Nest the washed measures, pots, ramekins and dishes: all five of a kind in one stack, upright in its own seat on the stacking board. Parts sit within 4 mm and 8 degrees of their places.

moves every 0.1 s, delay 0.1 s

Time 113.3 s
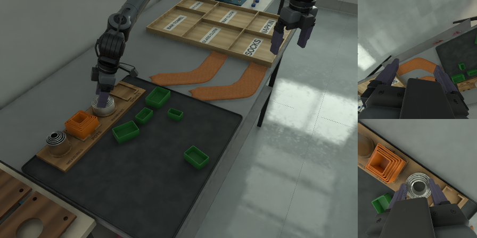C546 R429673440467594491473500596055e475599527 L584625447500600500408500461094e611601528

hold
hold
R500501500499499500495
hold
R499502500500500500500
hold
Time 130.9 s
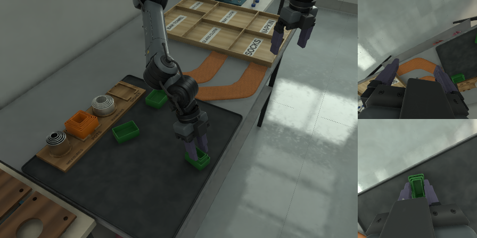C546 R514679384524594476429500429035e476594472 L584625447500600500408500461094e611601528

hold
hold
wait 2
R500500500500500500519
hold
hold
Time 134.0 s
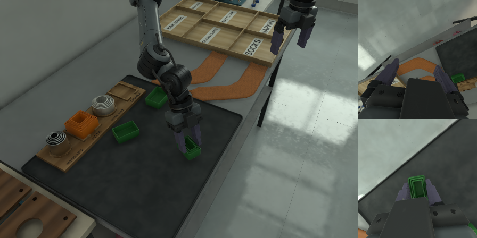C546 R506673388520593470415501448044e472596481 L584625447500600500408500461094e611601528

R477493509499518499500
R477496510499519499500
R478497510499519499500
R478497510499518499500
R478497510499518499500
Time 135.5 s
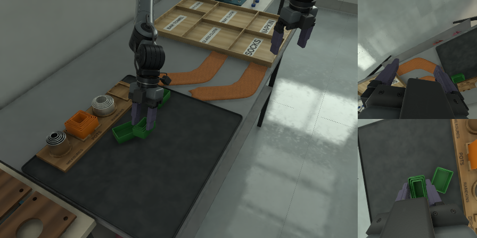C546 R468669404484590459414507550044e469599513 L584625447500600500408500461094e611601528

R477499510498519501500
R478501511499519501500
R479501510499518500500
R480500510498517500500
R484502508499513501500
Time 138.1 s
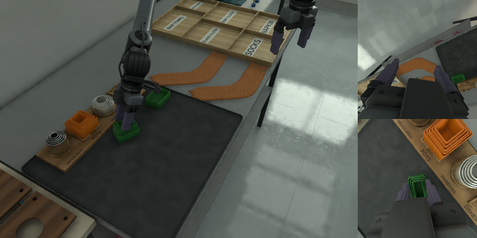C546 R452676412471593477447504584044e473601512 L584625447500600500408500461094e612601528

R500506497
R500507498
R501506499
R501504500
hold
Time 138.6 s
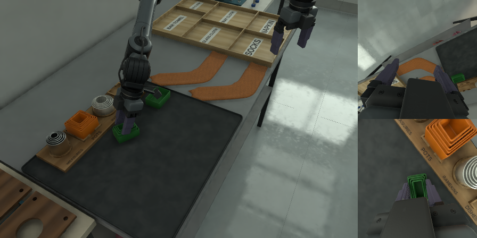C546 R452679411471594482447500585044e473601507 L584625447500600500408500461094e612601528

hold
R500500500
hold
R500500500500500500519
hold
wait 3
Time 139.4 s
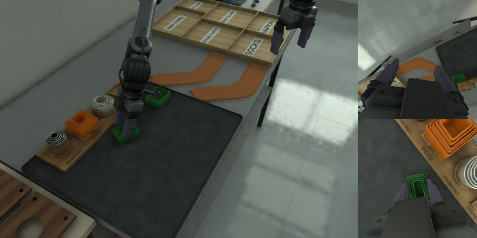C546 R452680411471594482447500585056e473601507 L584625447500600500408500461094e611601528

hold
R500502501
R501506502
R502507502
R501503501
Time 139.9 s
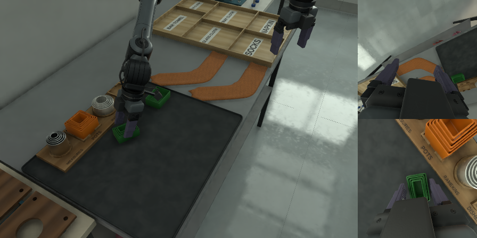C546 R452681411471594482447500585063e473601507 L584625447500600500408500461094e611601528

hold
hold
hold
R500500500500500500483
hold
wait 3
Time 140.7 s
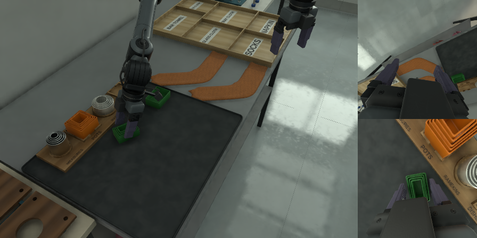C546 R452682411471594482447500585058e473601507 L584625447500600500408500461094e611601528

hold
R501495501
R501485503500499500492
R505479511501496500500
R513478524502492500500
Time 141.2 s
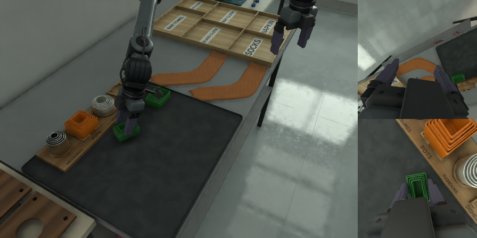C546 R452679412471594481446500584052e474601509 L584625447500600500408500461094e611601528

R520482534503490500500e500496537
R523487538504488500500e498493537
R523492537504487500500
R523495537504487500500
R524498539504487500500
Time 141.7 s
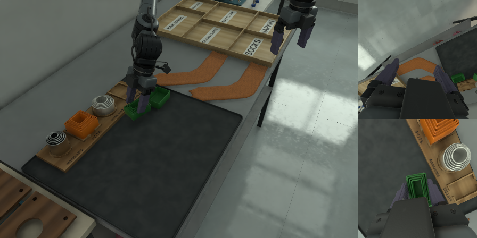C546 R462670429474595481431496572052e473598528 L584625447500600500408500461094e611601528

R523498539503488501500
R522498538503488501500
R521499535503488501500
R518502528503491501500
R512505518502494501500
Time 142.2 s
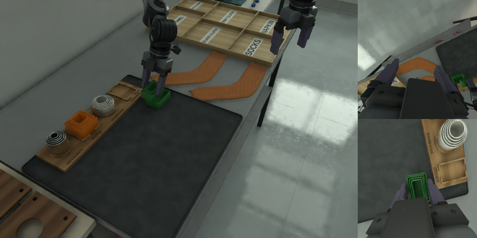C546 R475668450477596481416490553052e463588543 L584625447500600500408500461094e611601528

R507505509501496500500
R502503504
hold
hold
hold
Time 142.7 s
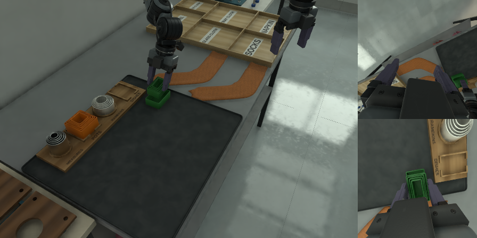C546 R478670456478596482413489547052e458584544 L584625447500600500408500461094e611601528

hold
R500500499
R500501498
R500501498
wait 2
R500503500
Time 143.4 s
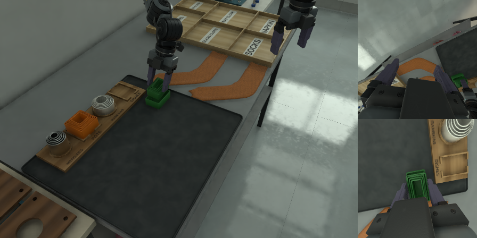C546 R478671455478596482413489547052e458585543 L584625447500600500408500461094e611601528

R500506499
R500506499
R499505499e497500495
R499504498
R500502496
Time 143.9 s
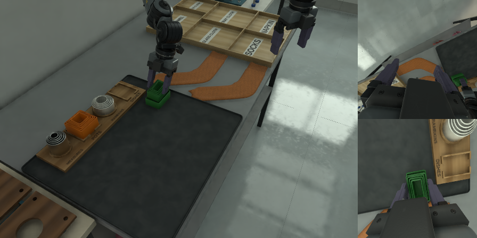C546 R478673455478596482413489547052e457585541 L584625447500600500408500461094e611601528

R501502497498500499500
R500503499496500498500
R498504502495500497500
R498505503494500497500
R498505503494500497500
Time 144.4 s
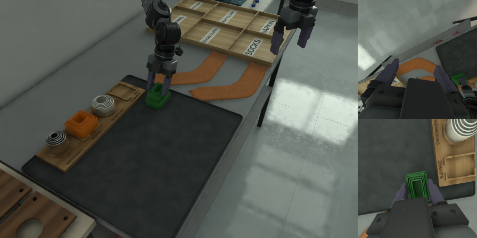C546 R478675454481595476412494548052e456584542 L584625447500600500408500461094e611601528

R498503501495500498500
R499504501497500499500
R500507502
R499507502
R499505500
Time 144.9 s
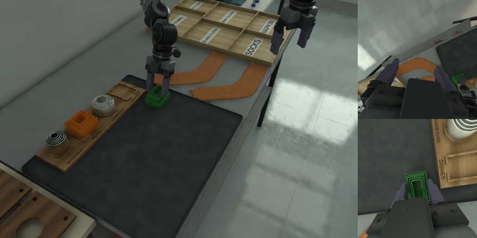C546 R477678455484594470412500548052e455582544 L584625447500600500408500461094e611601528

R500503500
hold
hold
hold
R500500499500500500519
hold
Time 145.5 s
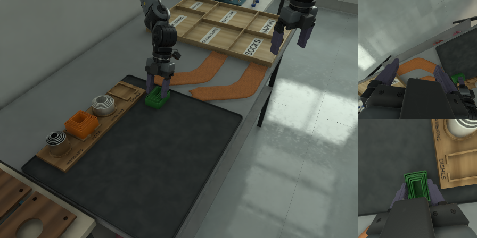C546 R477680455484594470412500548052e455582544 L584625447500600500408500461094e611601528

hold
hold
hold
hold
R500501501
R500507500
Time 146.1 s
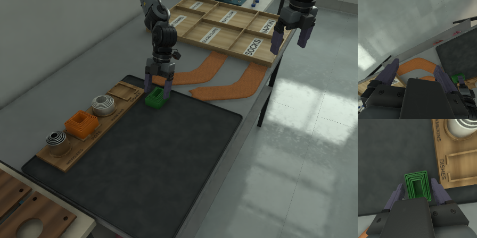C546 R477680455484594470412500548071e455582543 L584625447500600500408500461094e611601528

R500512500
R501509500
hold
hold
hold
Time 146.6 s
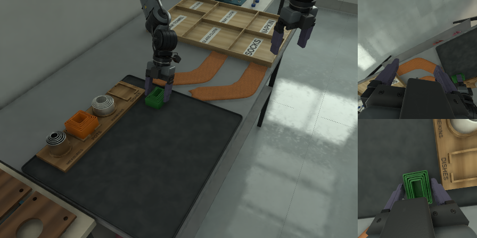C546 R477683455484594470412500548071e456583542 L584625447500600500408500461094e611601528

R500500500500500500483
hold
hold
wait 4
R500500499500500500492
R500495500500501500500
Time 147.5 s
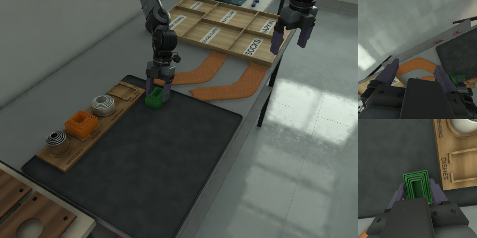C546 R477683455484594470412500548061e456583542 L584625447500600500408500461094e611601528

R499487501500503500500
R495483503500508500500e499495507
R489484505500514501500
R486487504500517502500
R486491503500518502500
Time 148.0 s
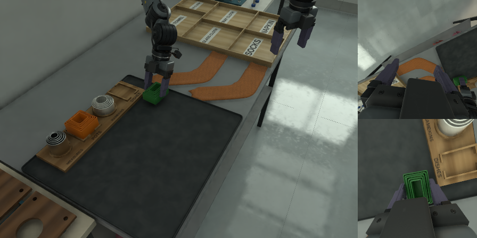C546 R475677456480594472419500558061e456582545 L584625447500600500408500461094e611601528

R486494502499518501500
R485495503499518501500
R485496504500517502500
R486496503500517502500
R486496503500518502500
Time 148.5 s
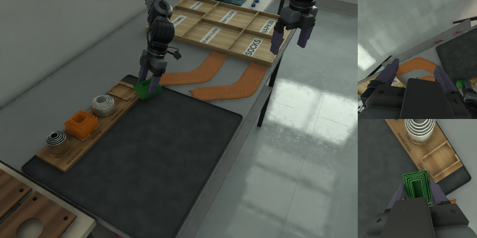C546 R467674458469593480443498582061e461584547 L584625447500600500408500461094e611601528

R486497504501518502500
R486499504501518501500
R487499504500518501500
R487499505501518502500
R486500505501517502500
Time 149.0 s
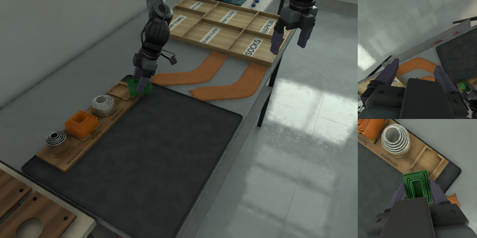C546 R459672460462592493475497597061e465588545 L584625447500600500408500461094e611601528

R485500504501517501500
R486499504501518501500
R487499504501518502500
R486499504501518502500
R486499504501517501500
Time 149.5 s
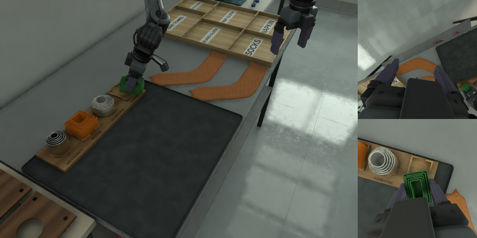C546 R452672463460591508509495599061e468591541 L584625447500600500408500461094e612601528

R486499504501517501500
R487499505501517501500
R487499505501516501500
R490501504501513501500
R494504502501509500500
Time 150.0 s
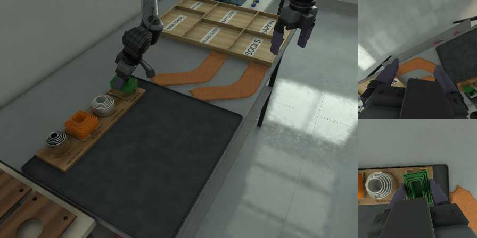C546 R444672465463590523541493591061e470595535 L584625447500600500408500461094e612601528

R496504501501505500500
hold
R499500500
hold
hold
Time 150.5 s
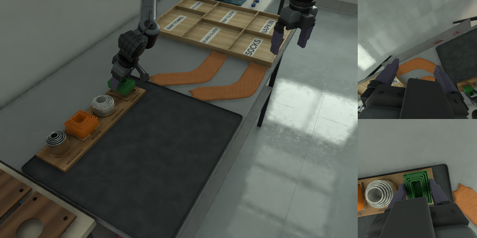C546 R442674466465590527549492587061e471596533 L584625447500600500408500461094e612601528

R500503500500500498500
R500507500501500496500
R500508499
R499506499
R500503498
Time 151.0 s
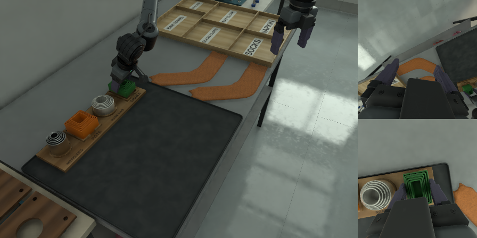C546 R442676466468591528549490587061e475598532 L584625447500600500408500461094e611601528

R502502496
R501502497498500500500
R500502499495500499500
R500503500494500499500
R500503500494500500500
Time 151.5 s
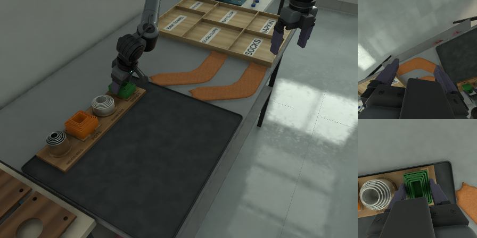C546 R442678465469592524549493587061e478599532 L584625447500600500408500461094e611601528

R500502500494500500500
R500502500495500499500
R499502502497500500500
R499502503
R499501502500500500500
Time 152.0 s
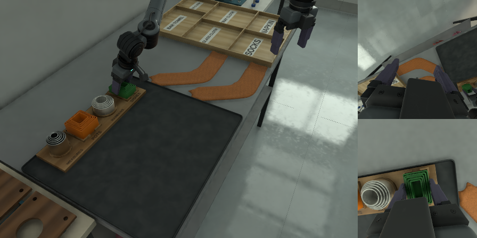C546 R442680466470594516549501587061e487600535 L584625447500600500408500461094e611601528

hold
R500500500
hold
R500500500500500500515
R500500500500500500512
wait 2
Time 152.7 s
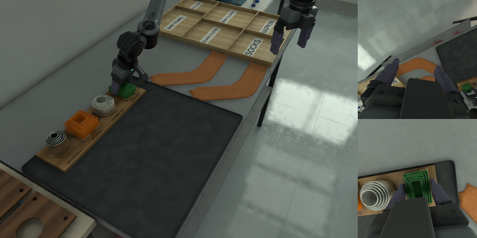C546 R442680466470594517549500587073e487600535 L584625447500600500408500461094e611601528

R500499501
R501493501
R501484501
R502471499
R505461497
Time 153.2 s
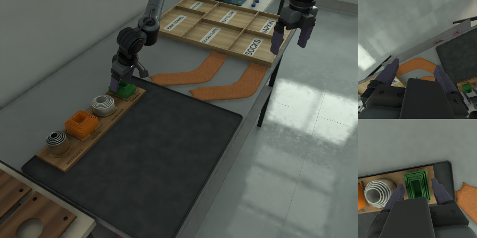C546 R442675466470594517549500587073e485599537 L584625447500600500408500461094e611601528

R509458494
R512460492e471488506
R511468493e478491502
R509478495
R505489497
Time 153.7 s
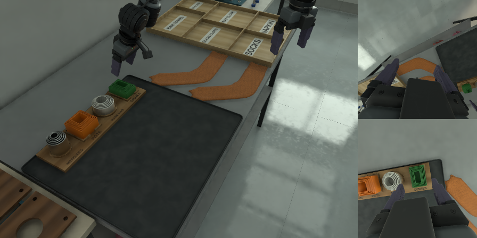C546 R447654463470594516549501587073e471592541 L584625447500600500408500461094e611601528

R502497499
hold
hold
hold
hold
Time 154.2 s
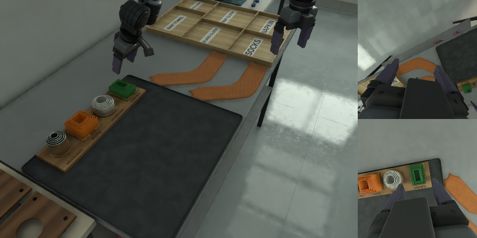C546 R448653463470594517549500587073e468592541 L584625447500600500408500461094e611601528

hold
hold
hold
hold
hold
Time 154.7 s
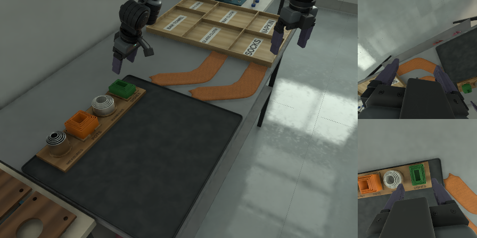C546 R448653463470594517549500587073e468592541 L584625447500600500408500461094e611601528

done
